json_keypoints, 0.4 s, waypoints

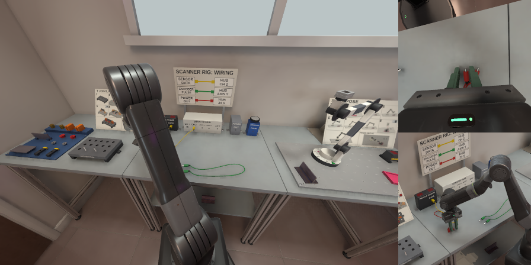R 479 212 28, -13 5 -99, 33 95 0, 23. Base. Head -6 36. Camera -81 -7 589, 80 -8 -59, -10 -100 0
{"arm": {"points": [495.1, 206.0, 146.4, 472.1, 191.4, 27.6, 486.1, 231.7, 27.6]}, "base": [0.0, 0.0, 0.000], "head": [-0.098, 0.630]}

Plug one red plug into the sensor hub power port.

{"arm": {"points": [508.1, 201.9, 134.7, 485.4, 187.3, 15.9, 499.3, 227.6, 15.9]}, "base": [0.1, 0.0, 0.000]}
